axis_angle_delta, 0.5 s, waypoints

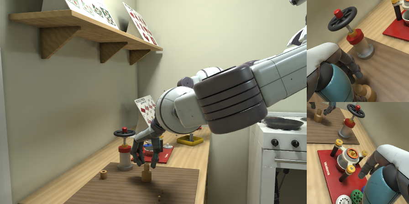R 718 -279 159, 0 0 -100, 61 79 0, 45, tips 21 13 153, 22 103 155, 9 54 92. L 679 168 88, 0 0 -100, -98 21 0, 39, tips 22 -28 153, 34 -88 154, 9 -88 154. Base. Camera 281 1089 457, 37 -92 -12, -93 -37 -1

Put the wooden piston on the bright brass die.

right position: 0.0 0.0 0.0; gripper: 4.5; thumb: 0.0 -0.1 0.0; index: 0.0 0.0 0.0; middle: 0.0 0.0 0.1
left position: 0.1 0.0 -1.2; rotation: 0.23 -0.89 0.40 0.1; gripper: 3.9; thumb: 0.0 0.0 0.0; index: 0.0 0.0 0.0; middle: 0.0 0.0 0.0
base: 0.0 0.0 0.0
